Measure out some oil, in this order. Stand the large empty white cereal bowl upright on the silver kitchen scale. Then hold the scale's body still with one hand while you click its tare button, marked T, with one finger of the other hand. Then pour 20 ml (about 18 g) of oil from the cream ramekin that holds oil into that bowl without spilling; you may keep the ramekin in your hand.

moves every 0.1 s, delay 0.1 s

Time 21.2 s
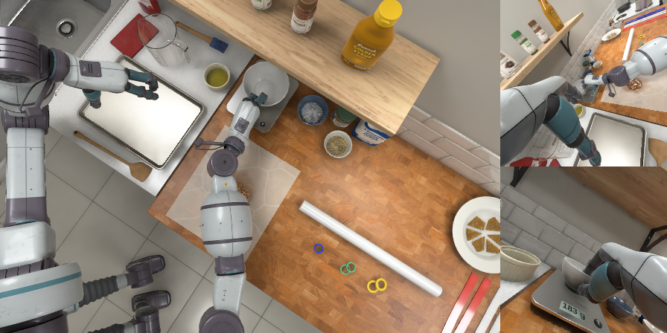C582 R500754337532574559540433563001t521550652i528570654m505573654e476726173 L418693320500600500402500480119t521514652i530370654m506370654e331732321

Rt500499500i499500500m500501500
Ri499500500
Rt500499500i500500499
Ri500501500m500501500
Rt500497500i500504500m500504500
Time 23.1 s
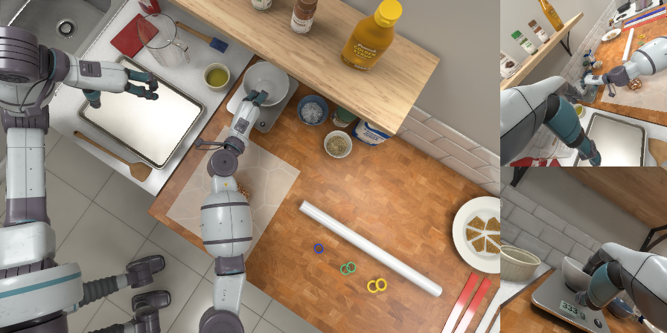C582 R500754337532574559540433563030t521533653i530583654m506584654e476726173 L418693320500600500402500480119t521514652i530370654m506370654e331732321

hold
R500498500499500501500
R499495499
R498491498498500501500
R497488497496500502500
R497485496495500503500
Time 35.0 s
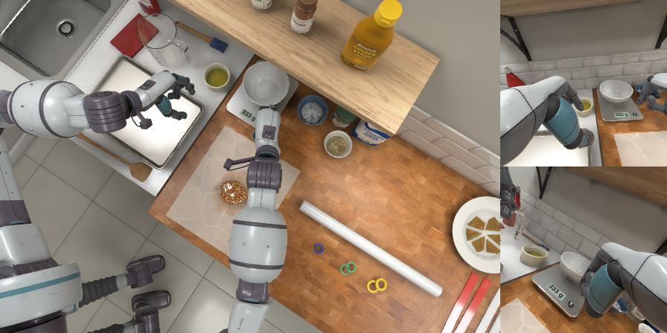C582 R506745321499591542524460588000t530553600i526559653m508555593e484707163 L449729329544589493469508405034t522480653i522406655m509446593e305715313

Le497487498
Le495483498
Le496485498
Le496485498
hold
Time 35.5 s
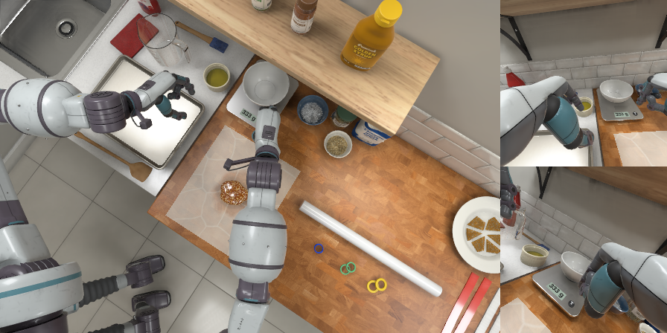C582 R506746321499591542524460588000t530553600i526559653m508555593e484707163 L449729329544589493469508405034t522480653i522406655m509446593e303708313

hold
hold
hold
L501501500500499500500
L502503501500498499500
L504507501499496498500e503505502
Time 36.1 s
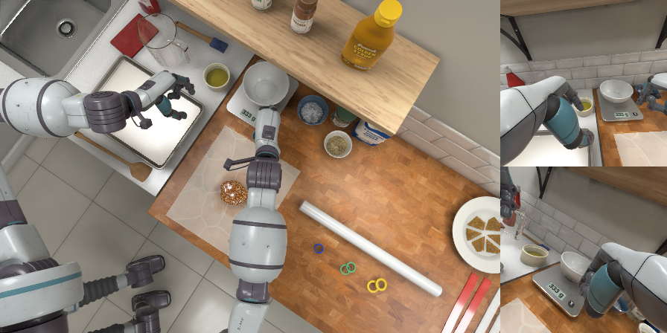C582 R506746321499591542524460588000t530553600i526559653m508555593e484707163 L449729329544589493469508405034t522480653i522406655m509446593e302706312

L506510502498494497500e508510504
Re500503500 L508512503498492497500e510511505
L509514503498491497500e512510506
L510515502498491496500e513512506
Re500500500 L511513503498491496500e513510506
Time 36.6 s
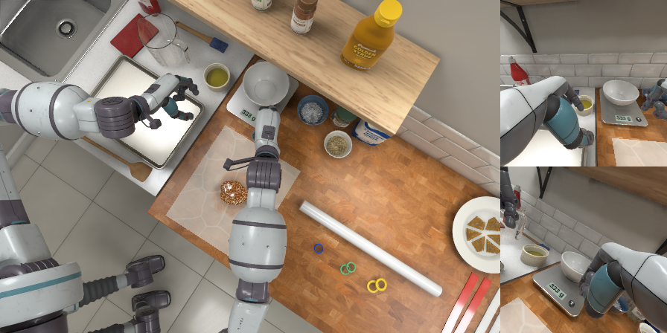C582 R506746321499591541524460588000t530553600i526559653m508555593e484708163 L452735331549587496481506402034t522480653i522406655m509446593e306710314

L509515503498491496500
L509515503498491496500
L510515503498491497500
L509514502498491497500
L509512502498492496500
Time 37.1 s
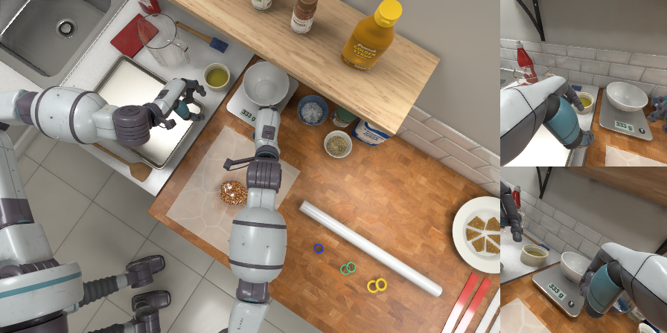C582 R506745321499591542524460588000t530553600i526559653m508555593e484708163 L458742333556583501498503400034t522480653i522406655m509446593e313712317

L507511502499493497500
Re500500500 L504508502499495498500e509504503
L503505500499497499500e505504502
Le503502501
L501501500500499500500
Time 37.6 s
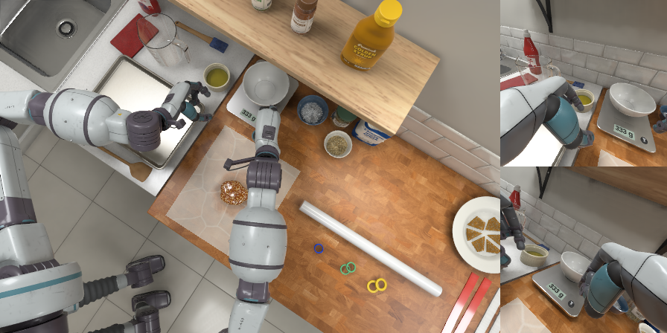C582 R506746321499591542524460588000t530553600i526559653m508555593e484708163 L462747334560580506509500400034t522480653i522406655m509446593e318713319

hold
hold
R500501500 L501502500
R500503500 L502503501500499500500
R500505501 L505506503500497499500
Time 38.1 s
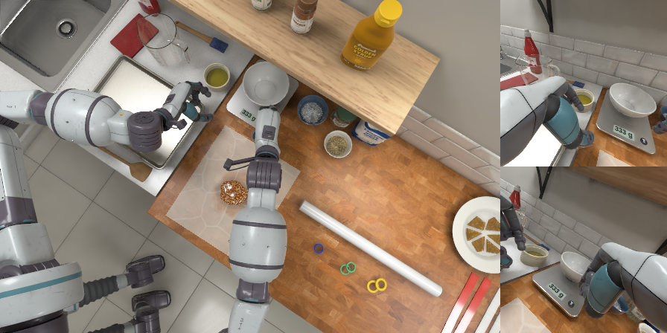C582 R506746321499591542524460588000t530553600i526559653m508555593e484708163 L462747334560580506510500401034t522480653i522406655m509446593e319713320

R501507501 L508508505501496498500
R501509501 L510510505501496498500
R501509501 L510512503500495498500
R500509501 L509512502500495498500
R500508501 L509512502501497498500
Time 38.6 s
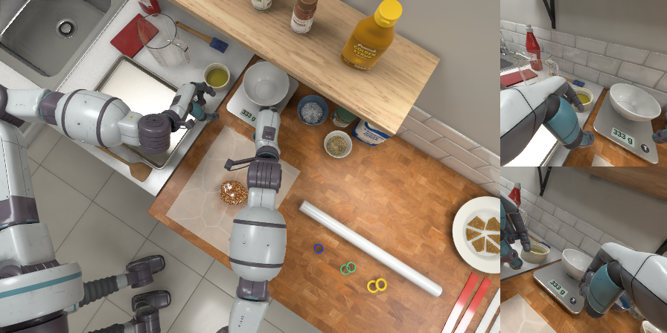C582 R506750322499591542524460588000t530553600i526559653m508555593e484711163 L466752336561578511517500401034t522480653i522406655m509446593e324712321

R500508501e499502501 L509513502501498499500
R501509501e499501501 L509513502500499499500
R501508500 L508513501
R501507500 L507512501
R501505500 L506508501
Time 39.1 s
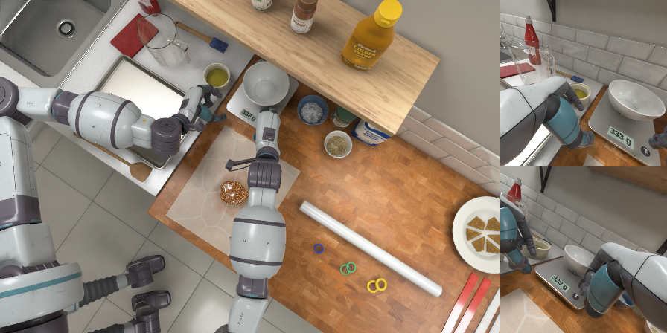C582 R507754322499591542524460588000t530553600i526559653m508555593e484713164 L471759337563577513520500402034t522480653i522406655m509446593e330711323

L503505501
R500501500 L501502501
hold
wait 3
L501501500
L502502500
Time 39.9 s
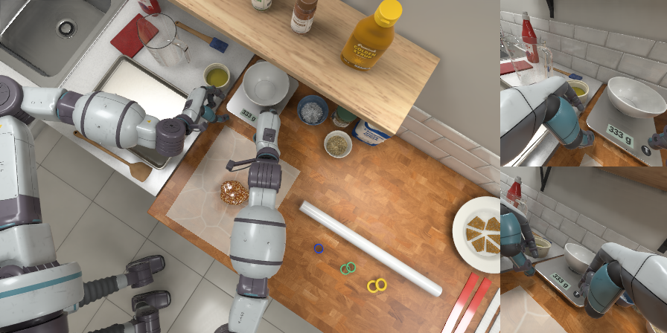C582 R507756322499591542524460588000t530553600i526559653m508555593e483714164 L473761338563577513520500402034t522480653i522406655m509446593e332711323

L503504500
L503505501
L503504501
L503504500
L503504500
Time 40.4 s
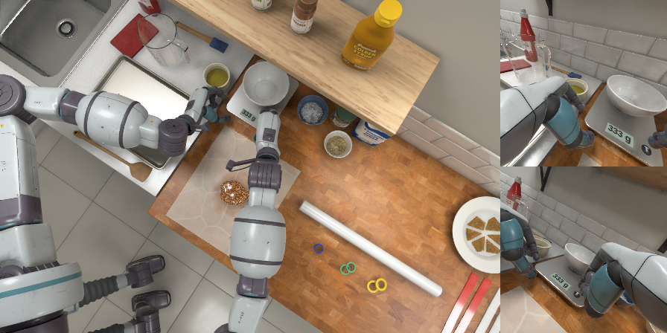C582 R507756322499591542524460588000t530553600i526559653m508555593e483714164 L474763338563577513520500402034t522480653i522406655m509446593e333711324

L502504500
hold
L501501500
hold
hold
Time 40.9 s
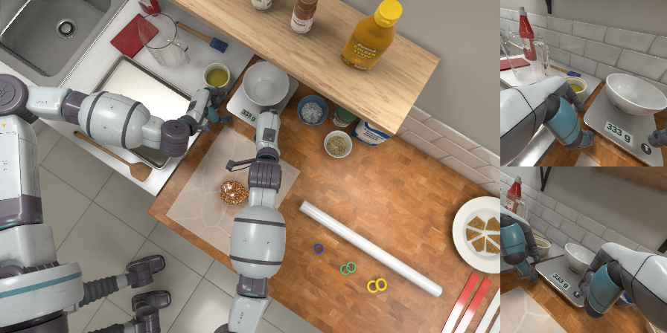C582 R507755322499591542524460588000t530553600i526559653m508555593e483714164 L475764338563577513520500402034t522480653i522406655m509446593e335711324

Lt500499500
hold
Lt500497500i500503500
Lt500495500i501505500
hold
Lt499496500i500505500
Lt499497500i500505500
Lt499497500i500505500
Lt500496500i501505500
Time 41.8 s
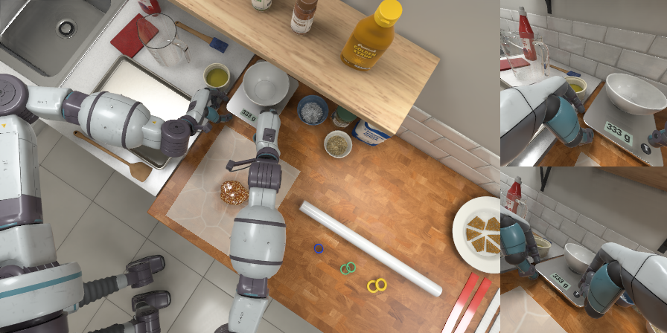C582 R507755322499591542524460588000t530553600i526559653m508555593e483714164 L475764338563577513520500402025t522474653i522412655m509446593e335711324

Lt500496500i501505500
Lt500496500i501505500
Lt499496500i500505500
Lt499495500i499500500
Lt500498499i500503499m500500499
Lt500496499i501505499m500500496
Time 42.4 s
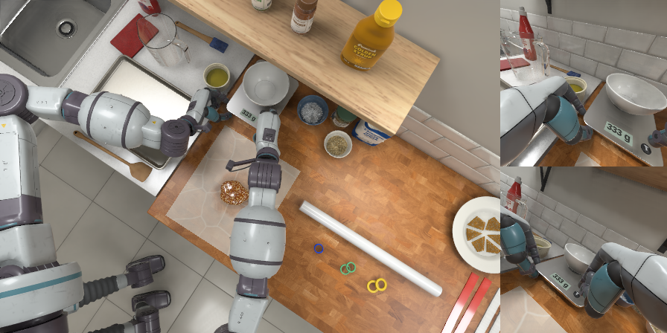C582 R507755322499591542524460588000t530553600i526559653m508555593e483714164 L475764338563577513520500402016t522469653i523418655m509446593e335711324

Lt500497499i501505499
Lm500500496
Lm500500496
hold
hold
R500501501
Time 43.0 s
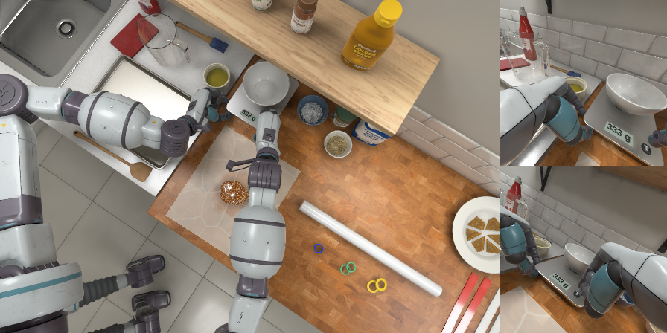C582 R507755322499591542524460588000t530553600i526559653m508555593e483714164 L475764338563577513520500402015t522468653i523420655m509446586e335711324

R501503500
R501505500
R500505500
R499506500
R500506500
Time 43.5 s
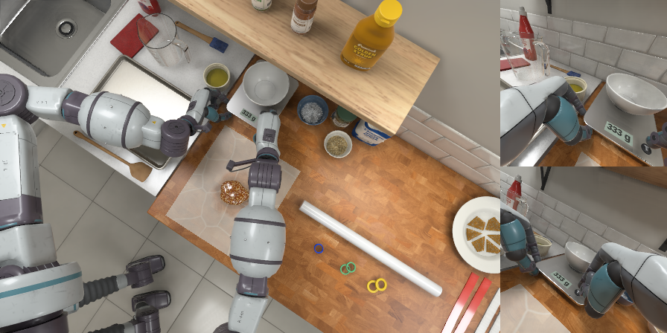C582 R507757322499591542524460588000t530553600i526559653m508555593e483715164 L475764338563577513520500402015t521468653i523420655m509446586e335711324

R501506500
R501504500
R500504500
R500503500
R500503500
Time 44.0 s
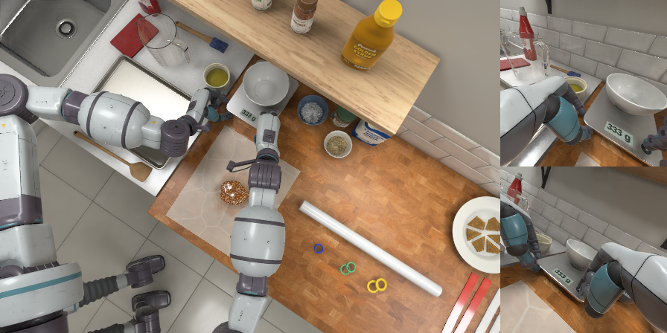C582 R507760322499591542524460588000t530553600i526559653m508555593e483716164 L475764338563577513520500402015t521468653i523420655m509446586e335711324

hold
R500502500
Ri500502501
hold
R500501499
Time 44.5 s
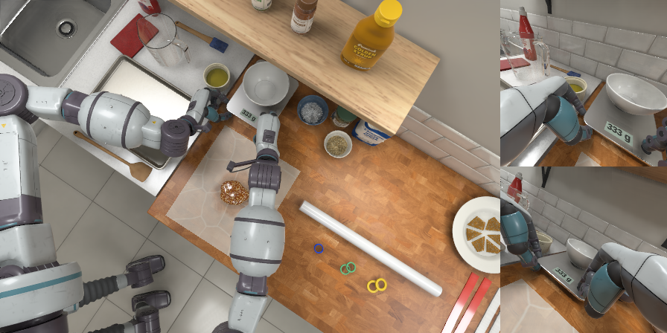C582 R507761322499591542524460588000t530554600i526560654m508555593e483717164 L475764338563577513520500402015t521468653i523420655m509446586e335711324

Ri499500500
R500502500 Lt501497500i500504499m500500499
Ri500499500
R500503500
hold
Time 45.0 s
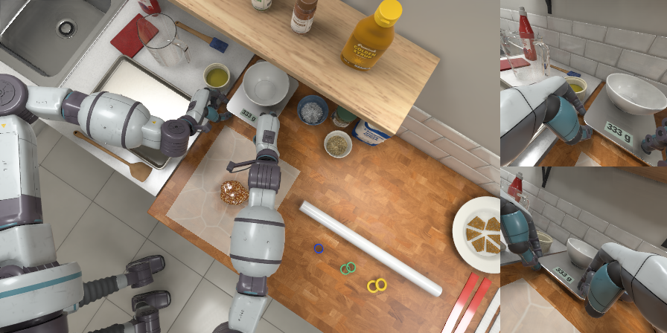C582 R507761322499591542524460588000t530554600i526561654m508555593e483717164 L475764338563577513520500402015t522468653i523420655m509446585e335711324

hold
R500501500i500498499 Lt501496499i501505499m500500499
Ri500497499
Lm500500498
hold
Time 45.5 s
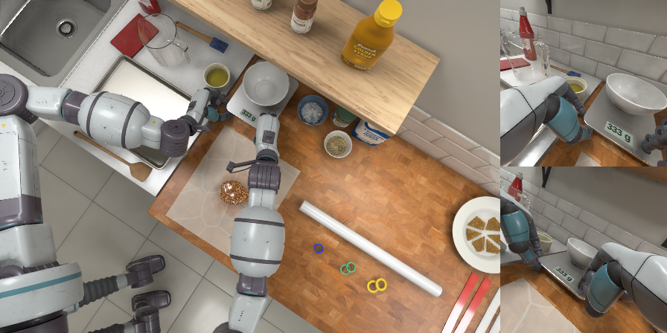C582 R507761322499591542524460588000t530554600i526561654m508555593e483717164 L475764338563577513520500402014t522467653i523420655m509446584e335711324

hold
hold
R501498500
R501496500i500497499
R500493500
R500491500
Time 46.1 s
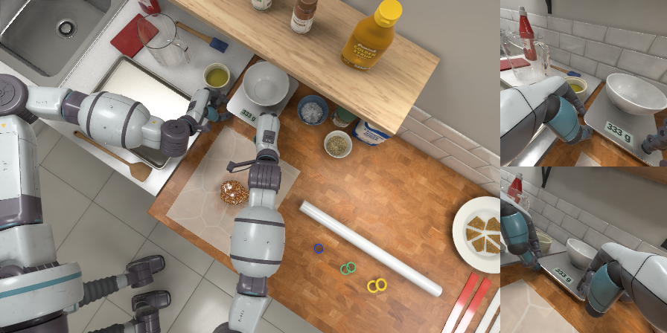C582 R507760322499591542524460588000t530554600i526559654m508555593e483717164 L475764338563577513520500402014t522467653i523420655m509446583e335711324

R500490501i500499500 L500500500
R500491501i500501500
hold
hold
R501500500 L501500500t501497500i500503500
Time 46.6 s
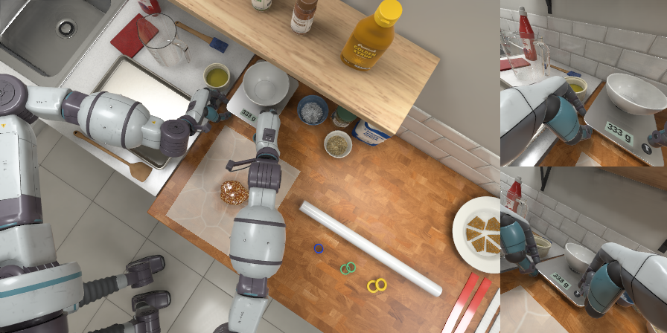C582 R507756322499591542524460588000t530554600i526559653m508555593e483715164 L475764338563577513520500402014t522467653i523421655m509446583e334711324

Li500504500
Li500504499
hold
hold
hold
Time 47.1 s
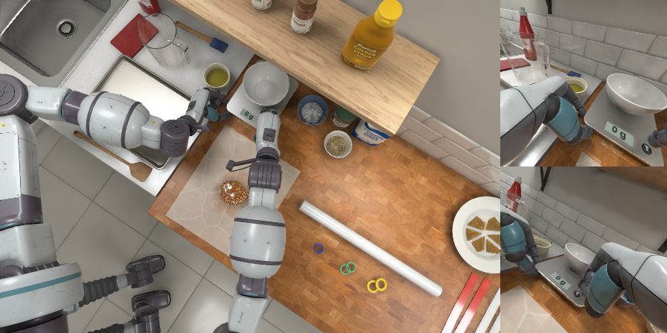C582 R507756322499591542524460588000t530554600i526559653m508555593e483715164 L475764338563577513520500402014t522467653i523421655m509446583e334711324

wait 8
R500499499 L500499500i500503499
R500497498 L499498499t500499500i500501500
R500495496 L497496499t500501500i500499500
R500492494 L496493499
R499489491 L495490499t500502500i500498500
R499486489 L494488499t500504500i499494500m500500503
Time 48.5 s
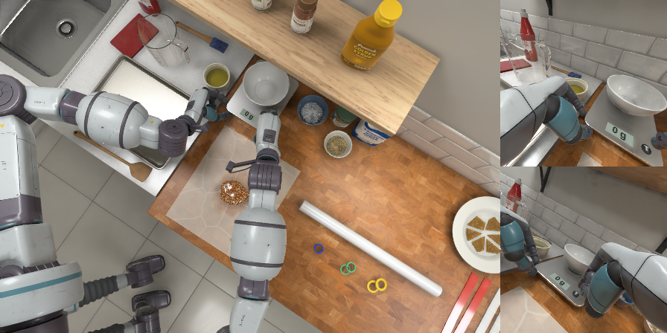C582 R507754320499591542524460588000t530554600i526559653m508555593e484714162 L474763338563577513520500402014t521468653i523421655m509446583e333711324

R499485487e508487487 L495484501500502502500t500507500i499491500m500500506
R500484485 L497479503500503504500t500509500i498489500m500500506
R502486483 L498478505500504505500t500511500i499489500m500500506
R503489482500499500500 L499480507500505506500t500511500i499489500m500500503
R505491480 L499486509501505506500t500511500i500489500m500500503
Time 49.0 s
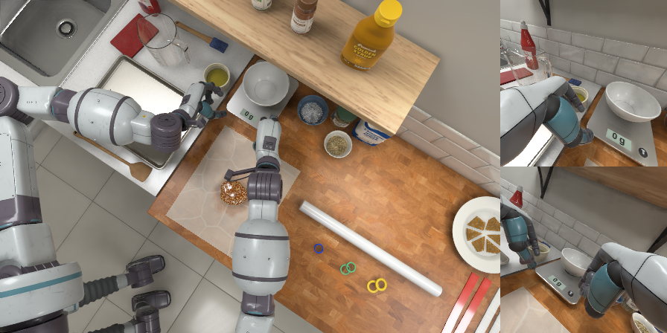C582 R507746313500591542524460588000t530554600i526559653m508555593e489708154 L471753338560580511516501401030t521477653i522408655m509446590e330712323

R506491479 L499491510502505506500t500511500i500489500
R507492479e508493480 L498493511502506506500t500511500i500489500
R507493479499499500500 L498494512501506507500t500512500i500489500
R508494479 L497495513501506507500t500512500i500489500
R509494479500499500500 L498495513502506506500t500511500i500489500
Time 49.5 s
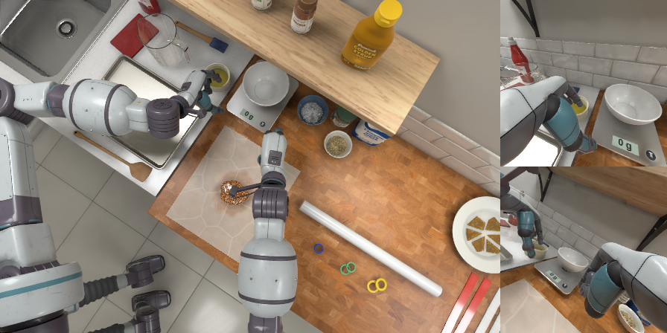C582 R510741302500591542523459589000t530554600i526559653m508555593e493705142 L470748344550586507506504400057t521495653i521390655m509446593e329712323

R512494479 L498496514502505506500t500511500i500490500
R513494479e505497481 L498496513501505506500t500510499i500490499
R513495479499499500500 L498497513502506507500t500507498i500492498
R514495478 L498498513502506507500
R515497477 L499499512502505506500
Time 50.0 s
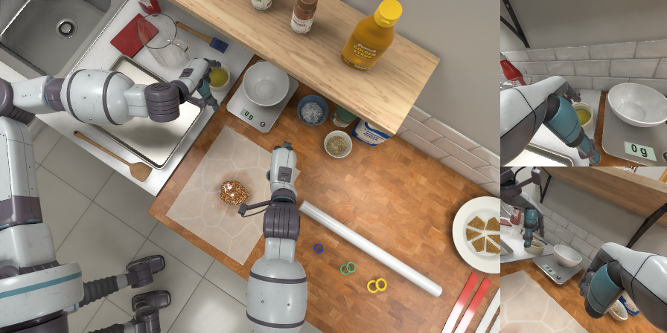C582 R517738290500591542521459589000t530554600i526559653m508555593e497704132 L468746351540592504494507400083t521513652i521374654m509446593e330711323

R517497477500500499500 L500499512502505506500
R517497477e504502481 L500499511502506506500
R518497477500499500500e503502481 L499500510503506506500
R520497477 L499501510503506505500
R521497477 L501502509503506505500
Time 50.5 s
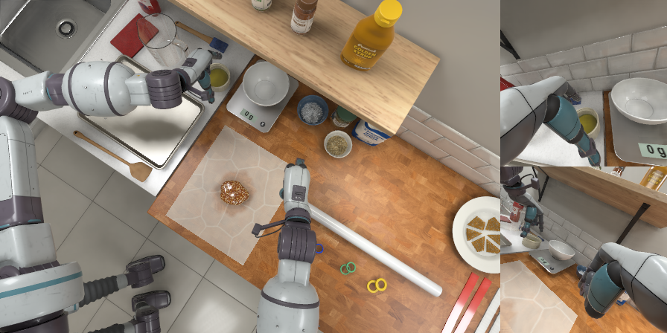C582 R526736278501591541520459589000t530554600i526559653m508555593e499706121 L467746357529596504482510402085t521514651i521371653m509446593e331711323

R522499477 L501503509503505505500
R521499480 L501503508502505505500
R519499482499499499500e501503490 L500503507502505504500
R515499484e501500491 L500503506502504504500
R512499488 L500502504501503503500
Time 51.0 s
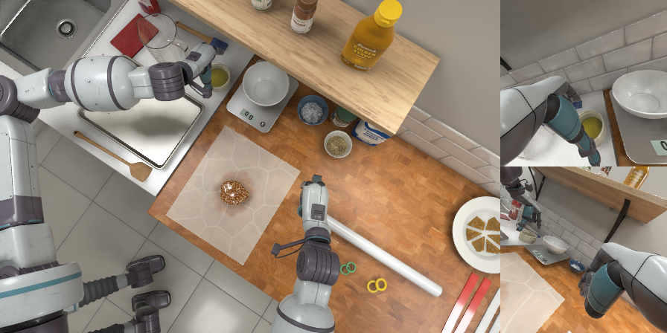C582 R537736267501591541519460589000t530554600i526559653m508555593e500710113 L467748362521598506471512405085t521514651i521371653m509446593e333710324

R510500490 L501502503501502502500
R507501493
R504501496 L500501501500501501500
hold
hold
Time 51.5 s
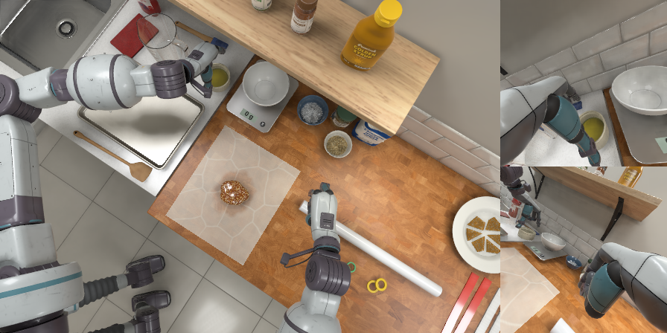C582 R541735262501591541519460590000t530554600i526559653m508555593e500711110 L468749363517598506467512406085t521514651i521371653m509446593e334710324

hold
hold
hold
Li502500500m499500505
Li504500500m499496524
Li507499500m497471550
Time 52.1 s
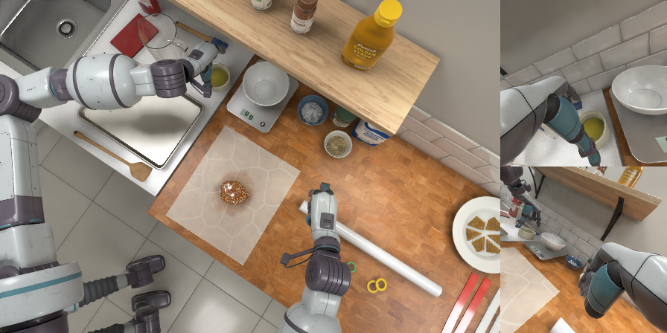C582 R541736262501591541519460590000t530554600i526559653m508555593e500711110 L467749363517598506467512406085t521514651i522371653m508446596e334710324

Li507499500m497434553
Lm499437534
Lm500456511
Lm501480500
hold
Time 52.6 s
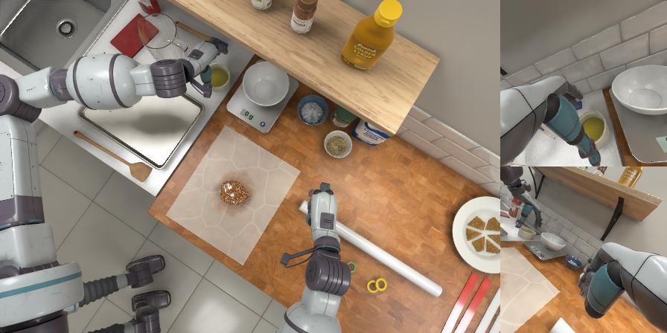C582 R541736262501591541519460590000t530554600i526559653m508555593e500711110 L467749363517598506467512406118t521513652i530370653m506379655e334710324

hold
Lt500501500
Lt500496502i500505502m500505500
L500501500
L500502500
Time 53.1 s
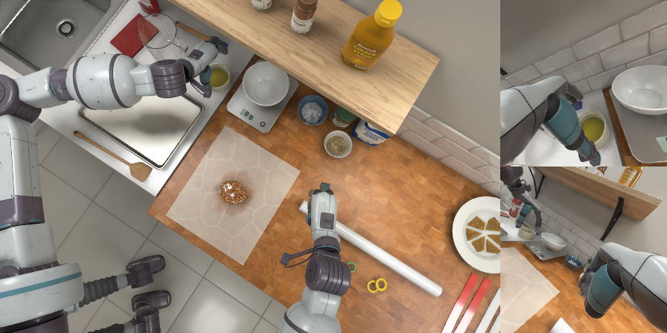C582 R541735262501591541519460590000t530554600i526559653m508555593e500711110 L467749363517598506467512406119t521512652i530373654m506373654e334710324

L500504500
L500505500
L500506500
L500506500
L500505500
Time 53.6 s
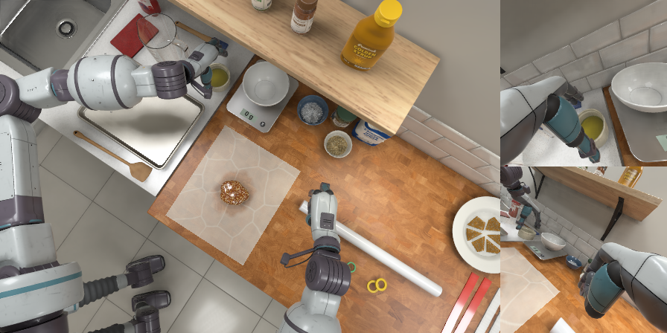C582 R541736262501591541519460590000t530554600i526559653m508555593e500711110 L467751363517598506467512406114t521509653i530375655m506375654e334710324

L500505500
L500505500
L500505501
L500506501
L500506500
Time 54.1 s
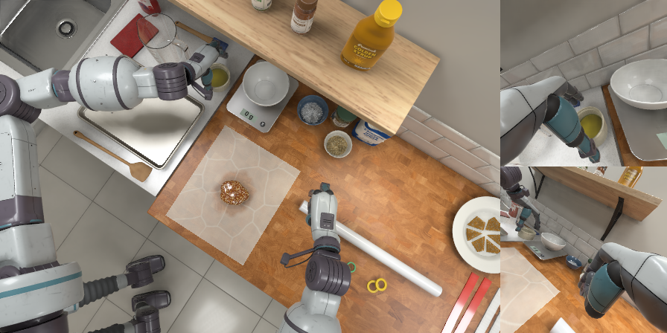C582 R541735262501591541519460590000t530554600i526559653m508555593e500711110 L467754363517598506467512406114t521509653i530375655m506375654e333711324

L500506500
L500506500
L500506500
L500506500
L500506500
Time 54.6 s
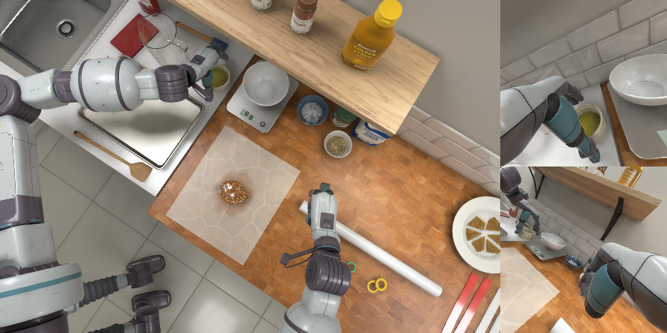C582 R541735262501591541519460590000t530554600i526559653m508555593e500711110 L468757363517598506467512406114t521509653i530375655m506375654e333711324

L499506500
L499506500
L500506499
L500505499
hold
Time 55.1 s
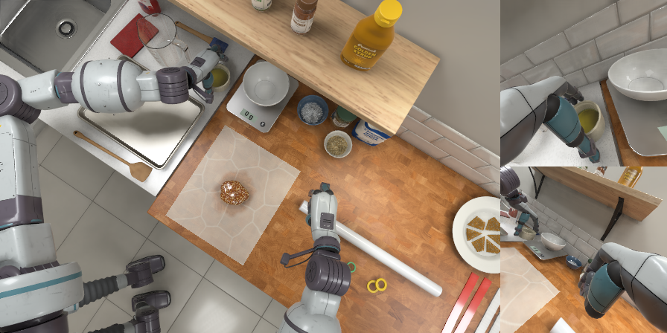C582 R541735262501591541519460590000t530554600i526559653m508555593e500711110 L467760363517598506467512406114t521509653i530375655m506375654e333711324

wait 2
L500500500t500498500i500501500m500503500
Lt500496500i500504500m500505500
Lt500496500m500505500
Lt500496500i500503499m500505500
Lt500496500i500503499m500505500
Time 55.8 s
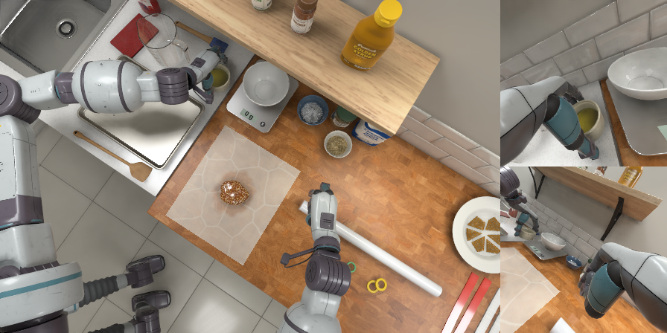C582 R541736262501591541519460590000t530554600i526559653m508555593e500711110 L467761363517598506467512406105t521505653i530379655m506380654e333711324

Lt500496500i500504500m500505500
Lt500496500i500506500m500505500
Lt500496500i500506500m500505500
Lt500496500i500505500m499505500
Lt500496500i500505500m499505500
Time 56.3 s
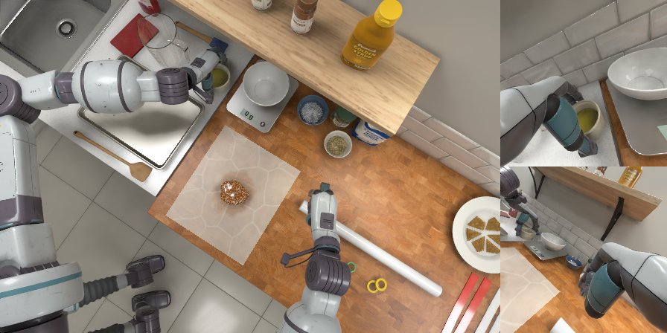C582 R541736262501591541519460590000t530554600i526559653m508555593e500711110 L467761363517598506467512406090t521498654i530387654m506388654e333711324

Lt500497500i500506500m500505500
Lt500497500i500505500m500505500
Lt500501500i500499500m500505500
Lt500499500i500502500m500501500
Lt500492500i500506500m500501500
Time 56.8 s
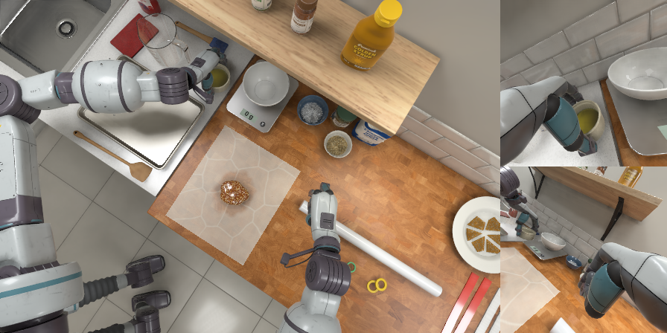C582 R541736262501591541519460590000t530554600i526559653m508555593e500711110 L467761363517598506467512406084t521497653i530390654m506394654e333711324

Lt500485500i500510500m500503499
Lt500482500i500511500m500505499
hold
Lt501482500i499513500m501506500
hold
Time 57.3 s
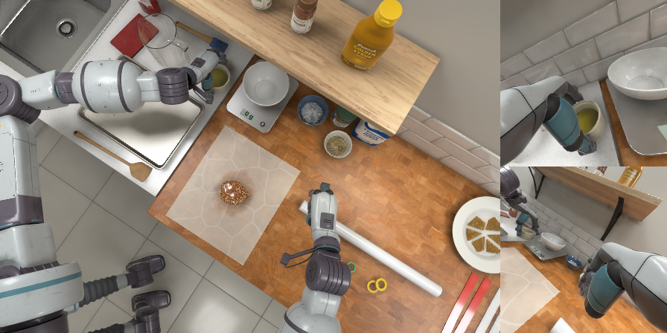C582 R541736262501591541519460590000t530554600i526559653m508555593e500711110 L467761363517598506467512406081t521494653i530392654m505394654e333711324

hold
L500499500
L500497500
L500494500
L500491500
L499488499
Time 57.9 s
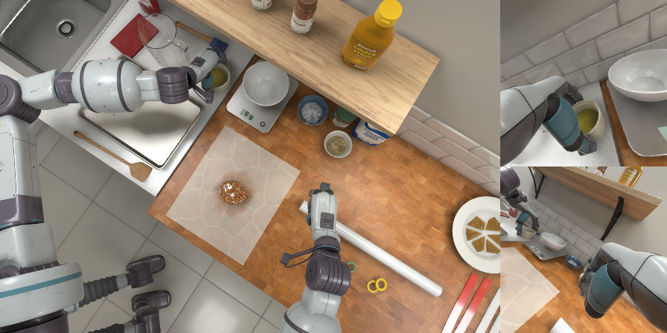C582 R541736262501591541519460590000t530554600i526559653m508555593e500711110 L467760363517598506467512406081t521495653i530393655m506395654e333711324

L499485499
L499484500e500497501
L500484501e501496501
L500485500e501498500
L500485500e501499501
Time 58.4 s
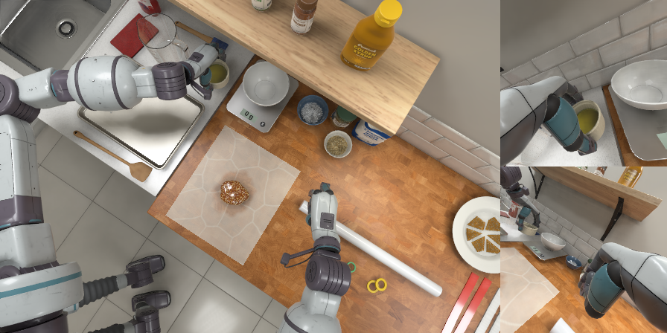C582 R541735262501591541519460590000t530554600i526559653m508555593e500710110 L467752363517598506467512406081t521495653i530393655m506395654e333710324

L500484500e502499500
L500484500e502499501
L502483498e504498501
L505484497
L507484497
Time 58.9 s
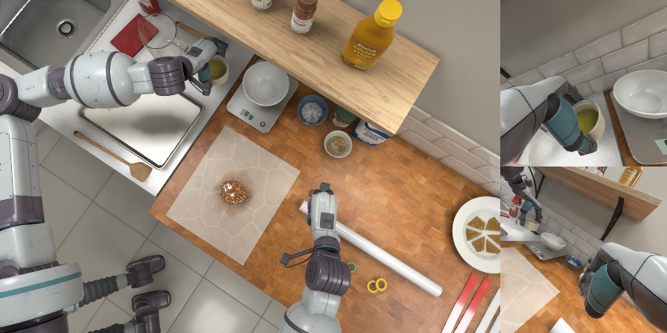C582 R541735262501591541519460590000t530554600i526559653m508555593e500711110 L468744363517598506467512406081t521495653i530393655m506395654e334710324

L508486497
L510489498
L510491500
L511494502
L513495503
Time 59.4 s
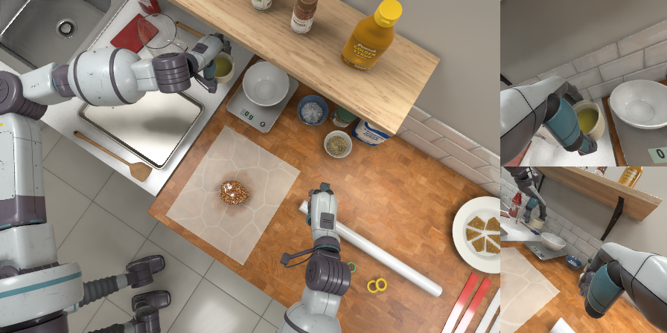C582 R541736262501591541519460590000t530554600i526559653m508555593e500711110 L473738362517598506467512406081t521495653i530393655m506395654e339708325

L512497502
L510498502
L506499501
L504498500
hold
